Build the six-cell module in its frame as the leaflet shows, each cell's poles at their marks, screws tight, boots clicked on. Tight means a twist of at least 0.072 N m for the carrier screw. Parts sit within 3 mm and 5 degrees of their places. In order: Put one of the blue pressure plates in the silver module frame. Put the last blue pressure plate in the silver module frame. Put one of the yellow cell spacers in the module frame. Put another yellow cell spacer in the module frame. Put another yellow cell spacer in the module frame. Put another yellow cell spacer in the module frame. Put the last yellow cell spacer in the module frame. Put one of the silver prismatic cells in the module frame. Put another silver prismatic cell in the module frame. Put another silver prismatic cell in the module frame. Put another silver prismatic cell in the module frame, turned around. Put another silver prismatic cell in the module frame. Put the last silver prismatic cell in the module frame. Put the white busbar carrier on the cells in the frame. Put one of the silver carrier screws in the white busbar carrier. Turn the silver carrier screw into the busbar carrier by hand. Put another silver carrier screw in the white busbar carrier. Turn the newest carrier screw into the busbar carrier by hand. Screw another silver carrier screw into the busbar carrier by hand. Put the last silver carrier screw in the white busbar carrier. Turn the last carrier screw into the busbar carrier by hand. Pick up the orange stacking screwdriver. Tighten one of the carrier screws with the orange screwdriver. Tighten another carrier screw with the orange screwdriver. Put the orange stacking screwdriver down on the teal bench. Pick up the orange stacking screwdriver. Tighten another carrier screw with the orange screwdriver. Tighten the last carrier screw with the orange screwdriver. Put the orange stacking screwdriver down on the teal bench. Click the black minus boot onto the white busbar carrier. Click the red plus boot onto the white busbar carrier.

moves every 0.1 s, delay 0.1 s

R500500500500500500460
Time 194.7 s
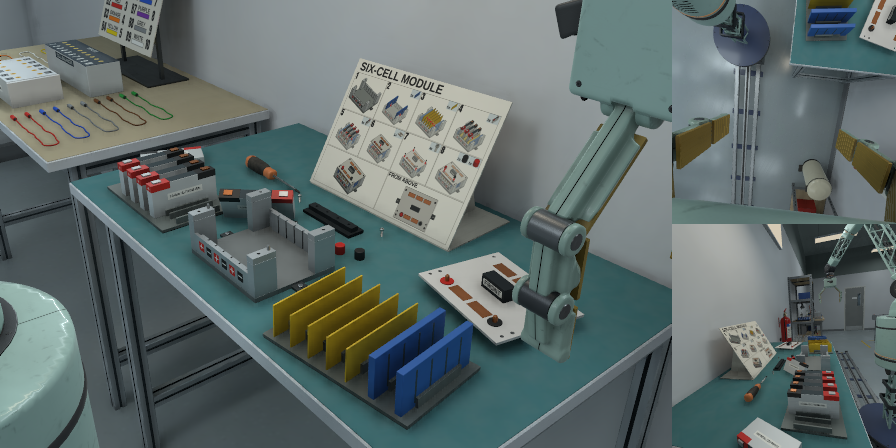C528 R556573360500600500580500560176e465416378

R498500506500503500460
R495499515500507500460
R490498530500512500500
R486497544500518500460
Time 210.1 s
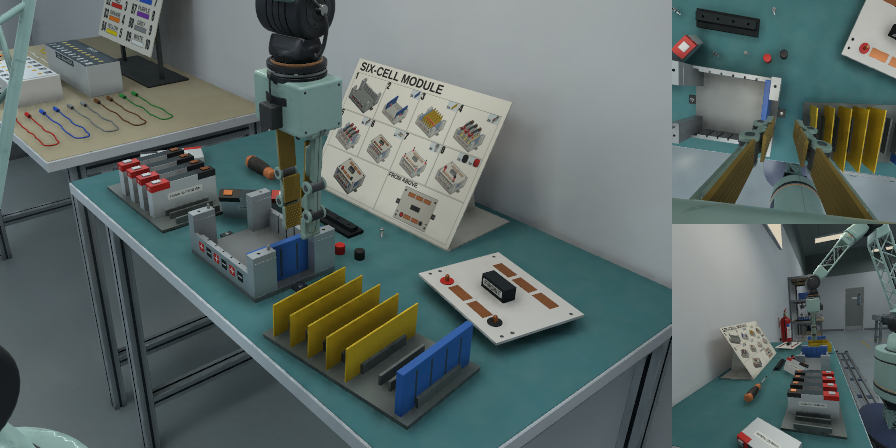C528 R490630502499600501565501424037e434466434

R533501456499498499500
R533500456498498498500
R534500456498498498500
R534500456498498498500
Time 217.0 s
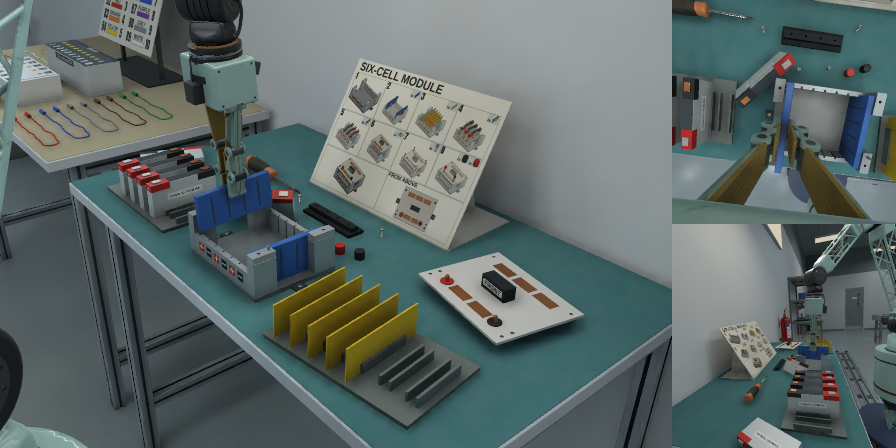C528 R453633548505600504563500422011e419473459

R500504501
R500505500
R500504500
R499504499
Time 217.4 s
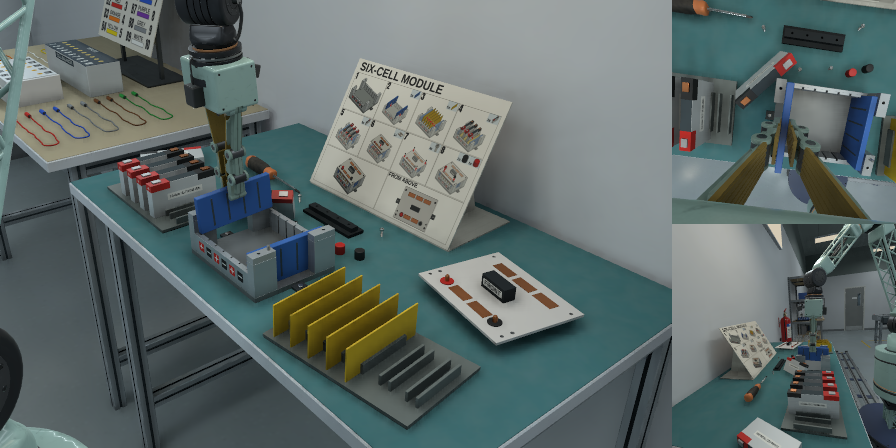C528 R453635548505600504563500422011e420473460

R498504499
R498504499
R500504500
R501504501499500501500
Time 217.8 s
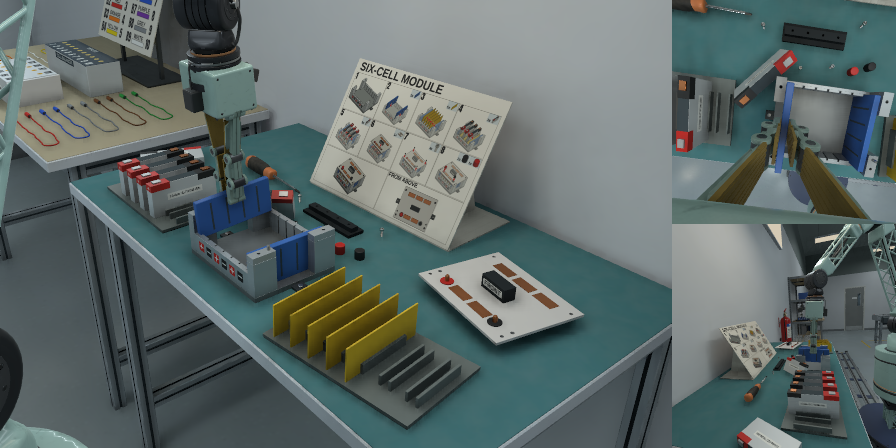C528 R453637547505600504563500422011e420474461

R502505502498500503500
R502505502497500504500
R502505502498500503500
R501504501
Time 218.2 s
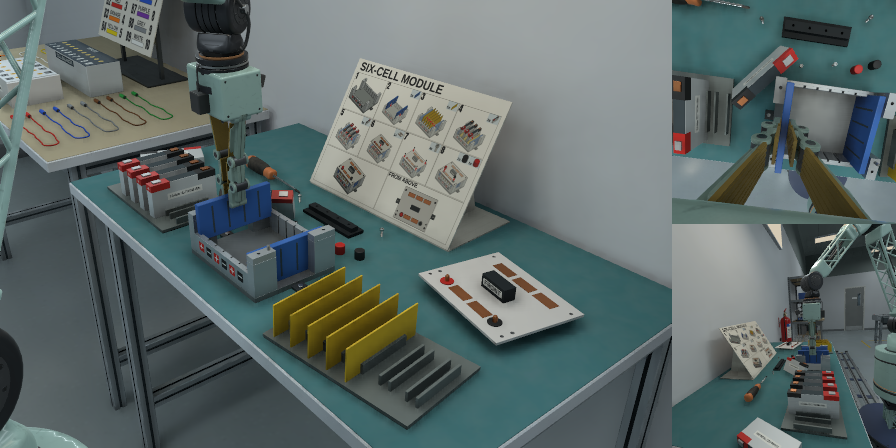C528 R454639548500600500563500422011e423476465

R500505500
R499504500
R500504500
R500504500
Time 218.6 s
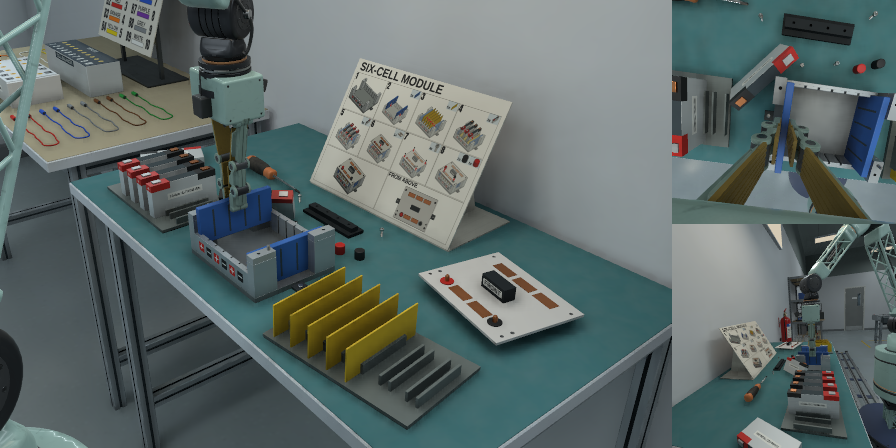C528 R454641548500600500563500422011e423477466

R500505500
R500504500
R500504500
R500504500
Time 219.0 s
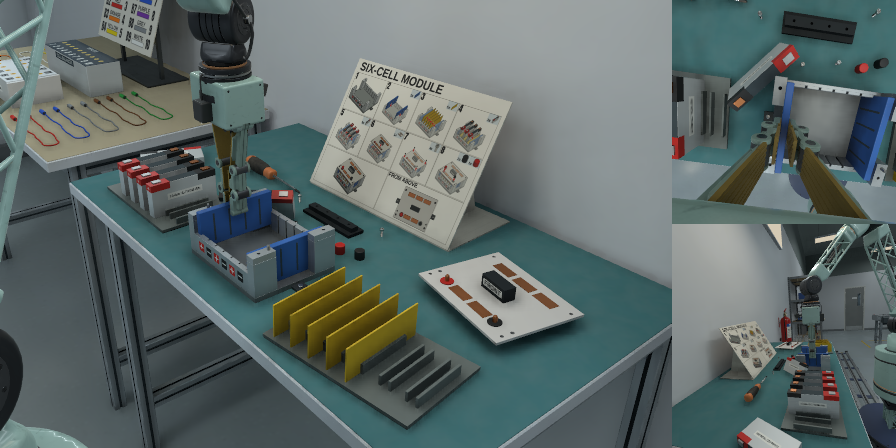C528 R454643548500600500563500422011e424477467

R500505500
R500505500
R500505500
R500505500
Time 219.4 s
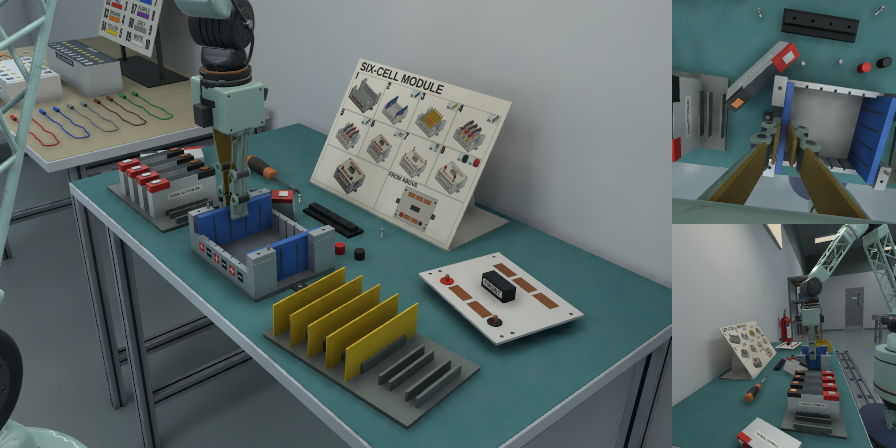C528 R454645548500600500563500422011e424478469

R500504500
R500504500
R500500500
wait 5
R500500500500500500515
hold
hold
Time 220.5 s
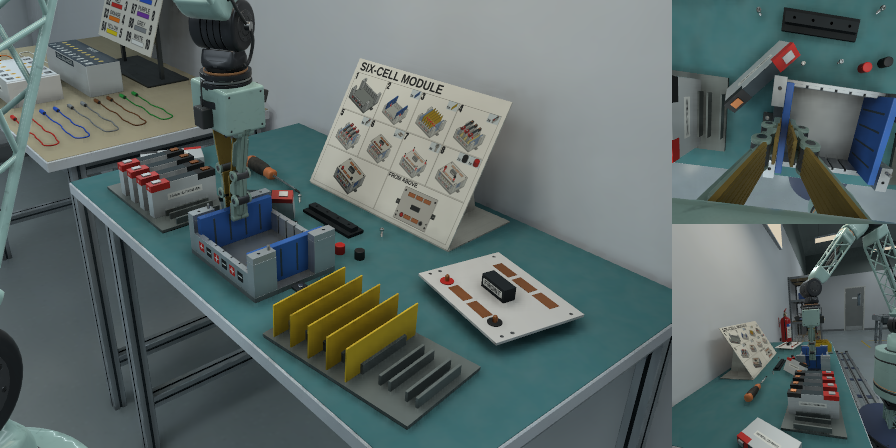C528 R454645548500600500563500422011e424478469

hold
hold
hold
R500499500
R500491500
